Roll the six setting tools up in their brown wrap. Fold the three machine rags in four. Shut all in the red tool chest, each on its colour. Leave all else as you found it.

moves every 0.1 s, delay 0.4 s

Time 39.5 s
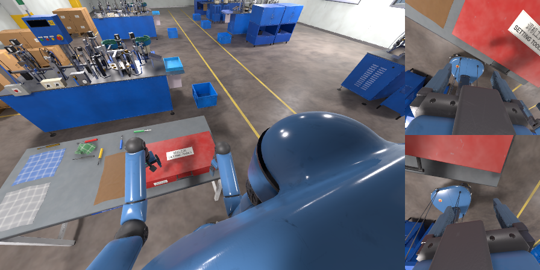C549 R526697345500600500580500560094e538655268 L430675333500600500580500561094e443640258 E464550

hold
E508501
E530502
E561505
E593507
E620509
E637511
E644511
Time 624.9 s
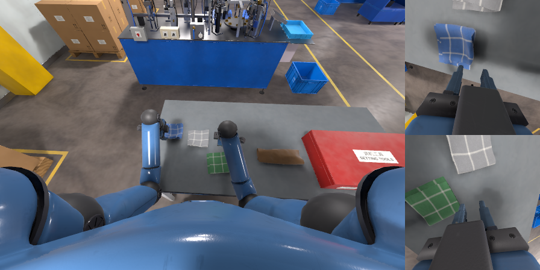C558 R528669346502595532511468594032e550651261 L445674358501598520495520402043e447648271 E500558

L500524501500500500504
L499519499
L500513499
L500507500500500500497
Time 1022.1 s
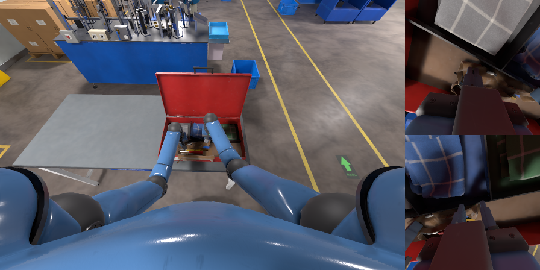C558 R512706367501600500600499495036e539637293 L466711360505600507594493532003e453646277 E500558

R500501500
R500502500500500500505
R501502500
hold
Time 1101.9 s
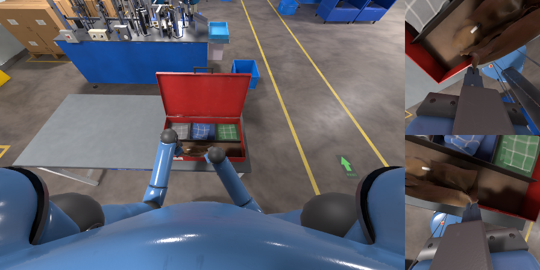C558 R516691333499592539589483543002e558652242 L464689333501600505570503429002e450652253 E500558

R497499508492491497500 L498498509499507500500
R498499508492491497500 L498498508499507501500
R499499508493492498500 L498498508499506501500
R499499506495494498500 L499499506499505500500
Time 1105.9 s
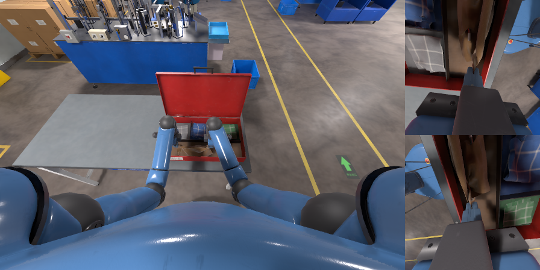C558 R515689346500600501499499600002e544647274 L460687347500600500494500400002e451648270 E500558

R500502505500498500500 L499502505500502500500
R500502505500498500500 L499502504
R500502505500498500500 L500502504500502500500
R500502504500498500500 L500502505
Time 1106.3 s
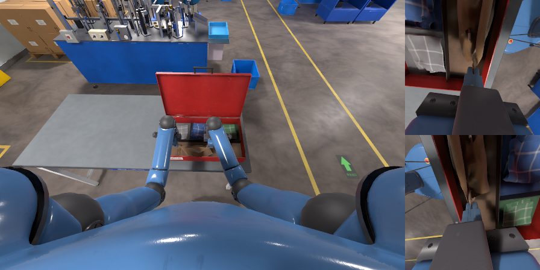C558 R515689347500600501498499600002e544647274 L460688348500600500493500400002e451648270 E500558

R500502504500498500500 L500502505500502500500
R500502505500498500500 L500503504
R500503505500498500500 L500503504501502500500
R500503504500498500500 L499503504
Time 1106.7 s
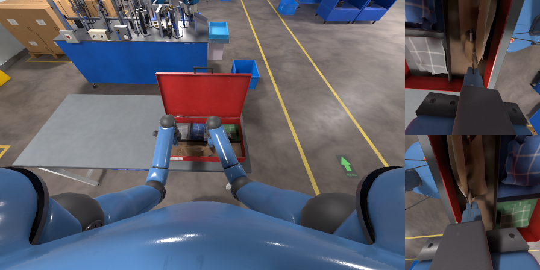C558 R515690349500600500495500600002e544646276 L460689349500600499490499401002e451648272 E500558

R500503504500498499500 L499503504500502500500
R500503504500498499500 L500503504
R499503504500498500500 L500503504500502500500
R499503504 L500503504
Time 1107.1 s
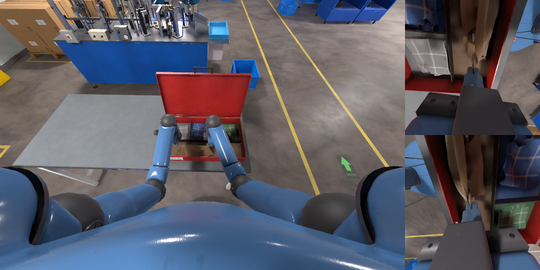C558 R515691351500600500492500600002e543645278 L460690352500600500487500401002e451647273 E500558

R499503504499498500500 L500503504499502500500
R499504503 L499503504
R500504503499498500500 L499503504499501500500
R500503503499498500500 L500503503499502500500
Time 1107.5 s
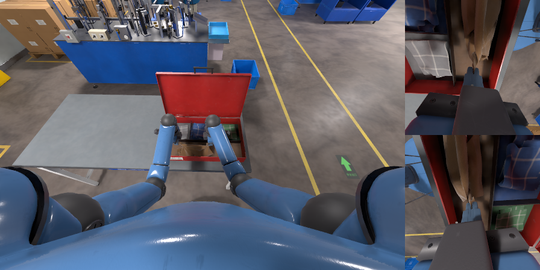C558 R514693353500600500489500599002e543645279 L460692353500600499485499401002e451647275 E500558

R499503504499498500500 L500504503499502500500
R499504503499498500500 L500504503499501500500
R500504503499498500500 L499504503499501500500
R500504503498498501500 L499504503499502500500
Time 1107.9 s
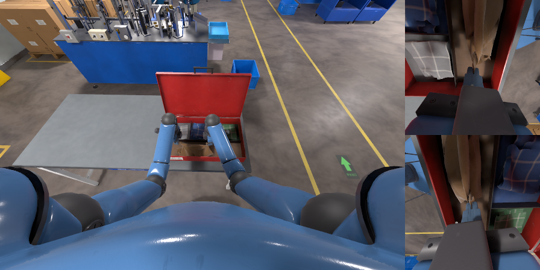C558 R514695355500600498486502599002e542644281 L459693355500600498483498402002e451646277 E500558

R500504503 L500504503498502500500
R500504503499499500500 L500504503
R500504503499498500500 L500504503499501500500
R500504503499498500500 L499504502499502500500
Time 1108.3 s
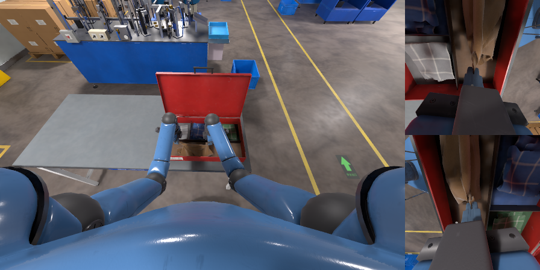C558 R514697356500600496483504599002e541642284 L459696357500600496480496402002e451645279 E500558

R500503502499498500500 L499504502499502500500
R500503502498498500500 L500504503499501500500
R500503502 L500504503498501500500
R500503502499499500500 L500503502
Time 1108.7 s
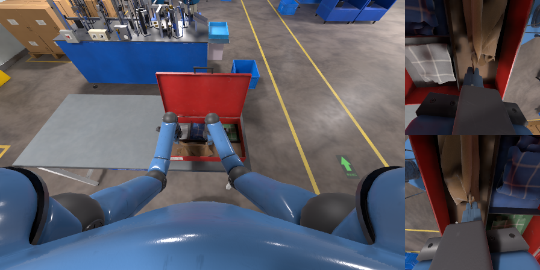C558 R514699358500600494481506598002e541641286 L459698358500600494478494403002e451644282 E500558

R500503502499498500500 L500503501499501500500
hold
hold
hold
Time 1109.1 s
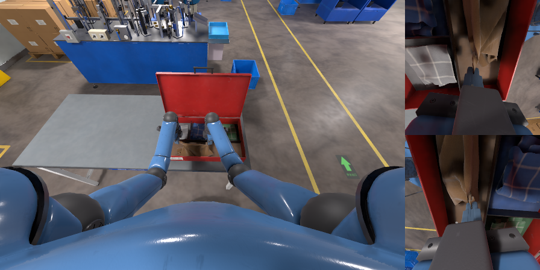C558 R514700359500600492479508598002e541640288 L459700359500600491477491403002e452643284 E500558

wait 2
R500501501500501500500 L500501501
R500503502501502500500 L500503503501499500500
R500504503501502500500 L500504504502498500500
R500505503501502499500 L500504504502498500500
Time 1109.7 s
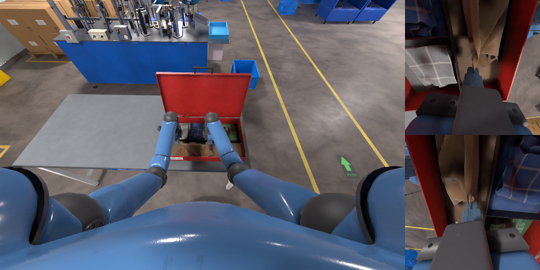C558 R514701359500600491478508597002e540639289 L459700359500600491476491403002e452642285 E500558

R500504503502502499500 L499504503501498500500
R500504502502502500500 L499504503501498500500
R500504502501503500500 L500504503502498500500
R500504502501503500500 L500504502502498501500
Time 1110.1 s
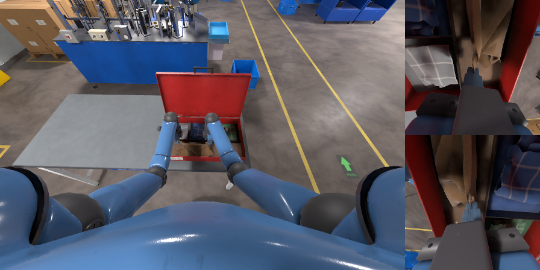C558 R514702360500600492481508598002e540639289 L459702361500600492478493403002e452642285 E500558

R500504502502502500500 L500505501501498501500
R500505502502502500500 L500505502501498500500
R500505501501503500500 L499505502502498500500
R500505500501503500500 L499505501502498500500
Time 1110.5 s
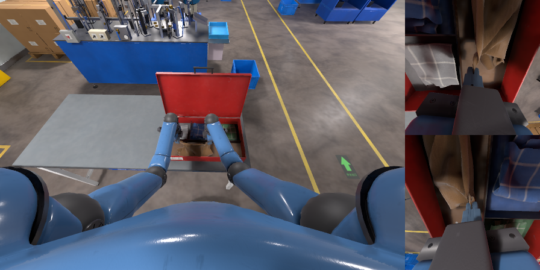C558 R514704361500600494485506599002e540639290 L459704362500600495481495402002e452642286 E500558

R499505500501502499500 L500505500501498500500
R499504500501502499500 L500505500501498500500
R499504500501503500500 L499506500501498500500
R500505500501503500500 L499506500501498500500
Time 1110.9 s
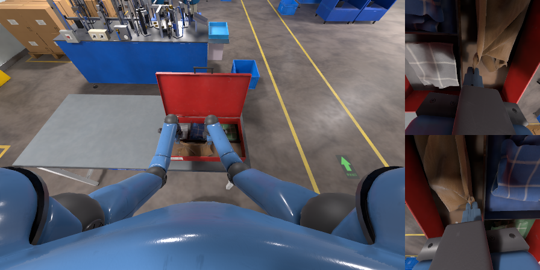C558 R514707362500600497489503599002e540639289 L459706363500600497484497401002e452642285 E500558

R500504500501502500500 L500505500501498500500
R500504500501502500500 L500505500501498500500
R500504500501503500500 L499506500501497500500
R500504500501503500500 L499506500
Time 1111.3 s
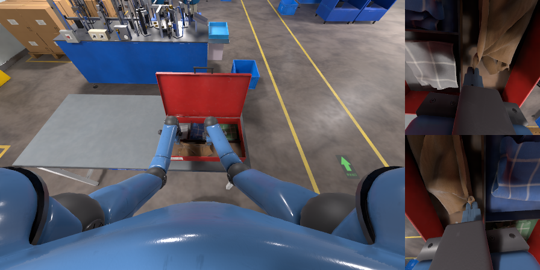C558 R513709362501600498493502600002e540639289 L458709363500600498488498401002e451643285 E500558

R499503500501502500500 L500505500501498500500
R500503499501502500500 L500504500
R500503499 L499503500
R500500500500499500500 L500499500
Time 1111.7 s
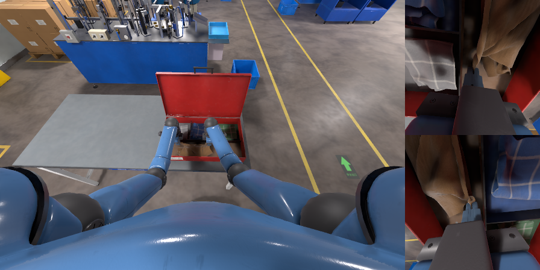C558 R513711362501600499497501600002e540640289 L458711363500600499491499400002e451643284 E500558

hold
hold
hold
R500499500
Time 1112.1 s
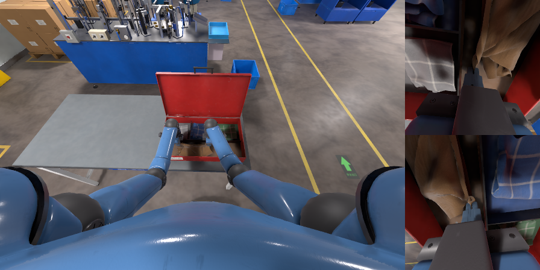C558 R513712362500600500499500600002e540640288 L458713363500600500493500400002e451643284 E500558

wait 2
L499501499500499500500
R500499500 L499501498500498501500
R500498499 L500502497500497501500
R500498499499501500500 L501502497500497500500
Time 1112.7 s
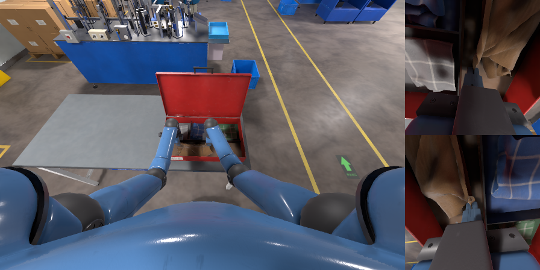C558 R513711362500600500498500600002e540640288 L458712363500600500493500400002e451643284 E500558

L501501497500498500500
R500499501 L500501498500498500500
hold
hold
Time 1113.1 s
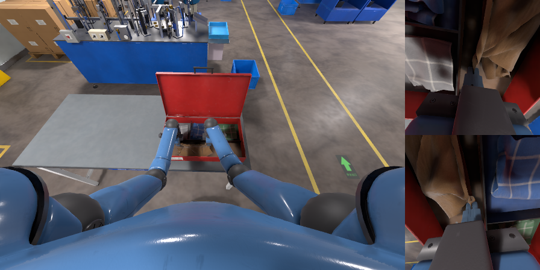C558 R513711362500600500498500600002e540640288 L458713362500600500496500400002e451643283 E500558

hold
R500500500500500500514 L500500500500500500514
R500500500500500500506 L500500500500500500506
R500499500501500500509 L500499500500500500509
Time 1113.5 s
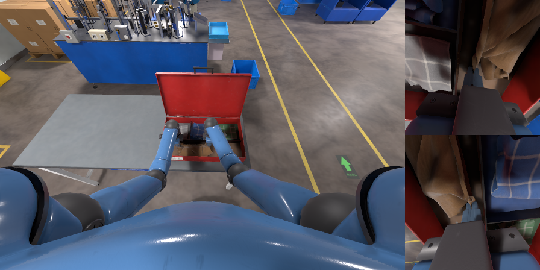C558 R513710362500600499498501600002e540640288 L458714361500600500498500400002e451644282 E500558

hold
hold
L500500499
hold
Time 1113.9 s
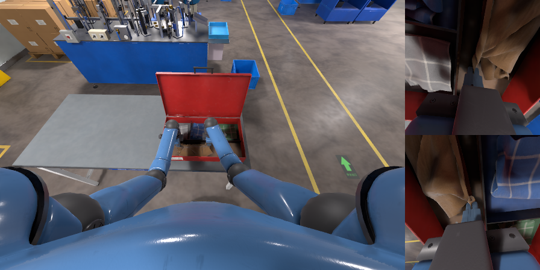C558 R513710362500600499498501600009e540640289 L458714361500600500498500400002e451644282 E500558

hold
hold
hold
R503499499 L497499500
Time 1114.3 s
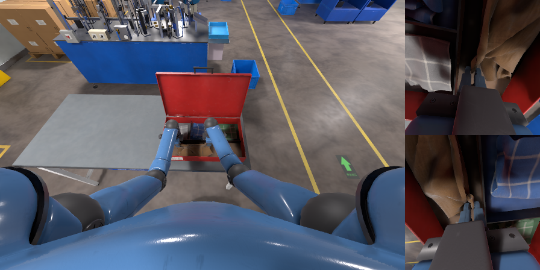C558 R513710362500600500498500600011e540640288 L458714361500600500498500400011e451644282 E500558

R506497499 L494499500
R508495500 L492498500
R509494499 L491497499
R509494499 L492495499
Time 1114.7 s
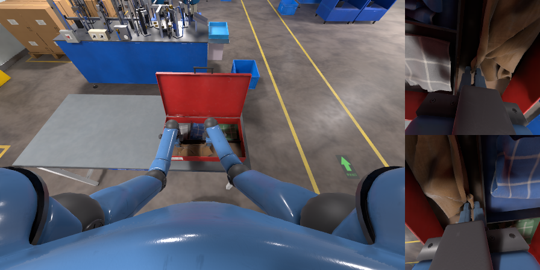C558 R513710362500600500498500600011e540640288 L458714361500600500498500400011e451644282 E500558

R508493499 L493493499500499500500
R506493499 L494492498
R505493498 L495490497
R504493498 L497489496
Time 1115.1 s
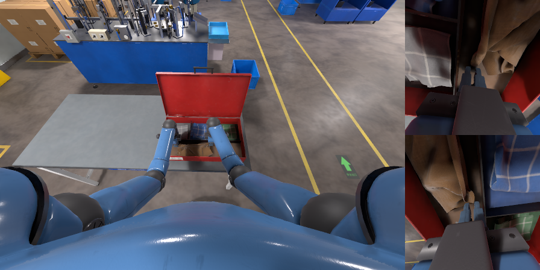C558 R517708362500600500498500600011e542641287 L455713361500600500498500400011e450644282 E500558

R504493497 L498488496
R503492497 L498488497
R503492497 L499488497
R502491498 L500488497
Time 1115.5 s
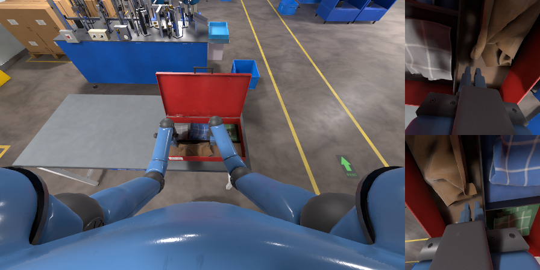C558 R519705361500600500498500600011e543642285 L452708360500600500499500400011e449645281 E500558

R502491497 L500489498
R501492496 L500490498
R501493497 L500491498
R501494498 L500493499
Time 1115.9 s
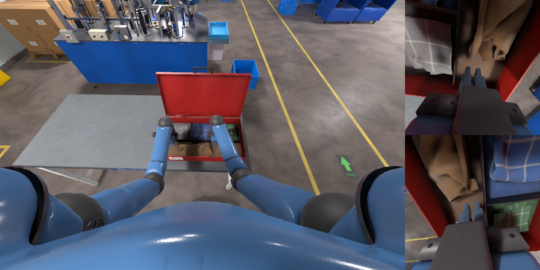C558 R521701360500600500498500600011e544643284 L452703359500600500499500400011e449645279 E500558

R500495499 L500495499
R500498499
hold
hold
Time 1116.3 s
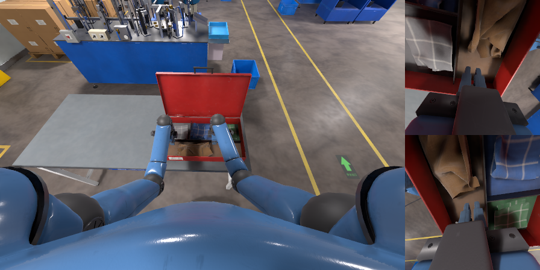C558 R521698359500600500498500600011e544643283 L452699358500600500499500400011e449646278 E500558

hold
R497498501500502500515 L503497500500498500516
R495496503500504500530 L506495501500496500530
R494496503500504500500 L507495501500495500500
R494497502500504500540 L506495501500495500540
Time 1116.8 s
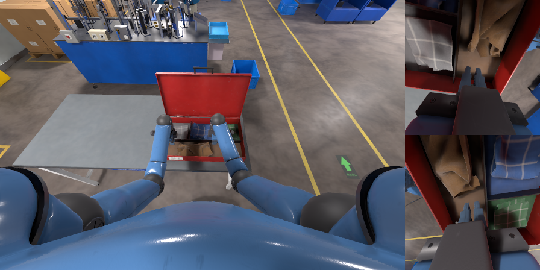C558 R521697359500600500498500600011e544643283 L452698358500600500499500400011e449646278 E500558

R494497503500504500528 L506495501500496500540
R495497503500503500500 L506495500500496500527
R497498501500502500500 L504497500500497500500
R499499500
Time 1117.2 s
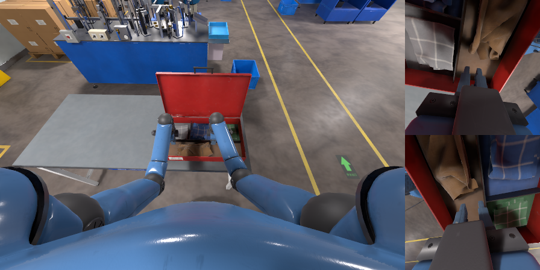C558 R519696360500600500504500600036e544643284 L454696358500600500505500400023e450645279 E500558

hold
hold
hold
R502499500500500500503 L502499499499496499500
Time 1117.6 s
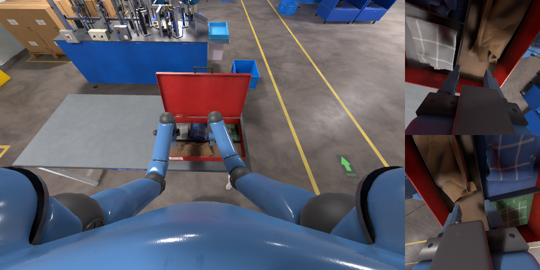C558 R517695361500600500508500600056e542642285 L456695359500600500510500401057e450645279 E500558

R504497500500500500496 L504499499499491499500
R506495500 L507499499499488499500
R508494500 L510499498498486499500
R508494500 L510499498497484499500
R508494501500500500493 L510499499498484499500
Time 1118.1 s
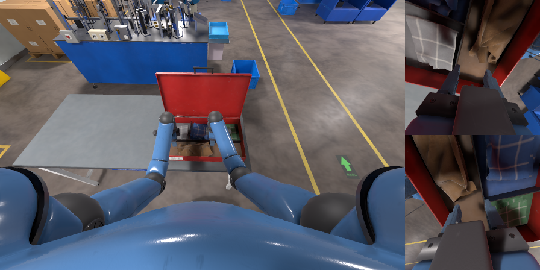C558 R518695361500600500508500600056e543642285 L457695358501600499515499401057e451645279 E500558

R508495501500500500494 L510499499498484499500
R508495500500500500492 L510499498498484499500
R508495500 L511499498498485498500
R508494501 L511499498497485498500
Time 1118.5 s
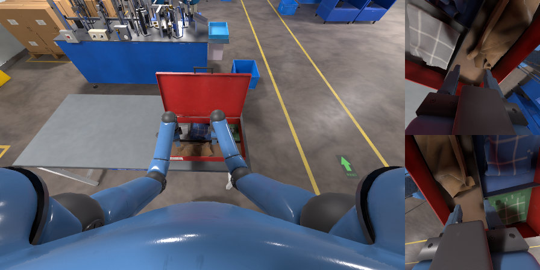C558 R521692361500600500508500600051e544642285 L460694358503600496536495407057e451645281 E500558

R508495501 L511500498497485499500
R507496500501499500496 L511501498497485500500
R507496500502499500500 L511500498497484500500
R508496501502500500500 L511499498496484499500
